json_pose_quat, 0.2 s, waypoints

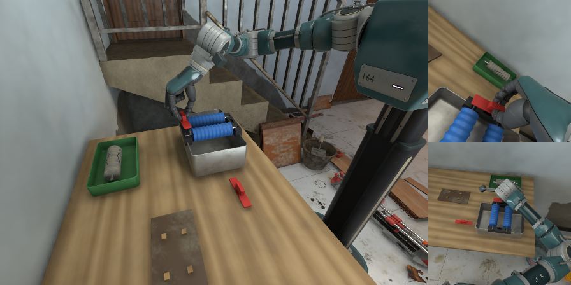R 582 -189 154, 1 0 -100, 100 1 1, 7, tips 15 37 124, 24 58 125, 6 60 125, -10 42 56, -22 42 51. Camera 646 363 432, -23 -79 -57, -96 29 -1
{"arm": {"position": [0.582, -0.189, 0.154], "rotation": [0.003, 0.702, 0.712, 0.005], "gripper": 0.007, "thumb": [0.015, 0.037, 0.124], "index": [0.024, 0.058, 0.125], "middle": [0.006, 0.060, 0.125], "ring": [-0.010, 0.042, 0.056], "little": [-0.022, 0.042, 0.051]}}

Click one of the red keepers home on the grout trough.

{"arm": {"position": [0.581, -0.193, 0.134], "rotation": [0.002, 0.732, 0.681, 0.016], "gripper": 0.000, "thumb": [0.016, 0.049, 0.120], "index": [0.023, 0.051, 0.123], "middle": [0.005, 0.055, 0.122], "ring": [-0.010, 0.041, 0.057], "little": [-0.021, 0.042, 0.051]}}
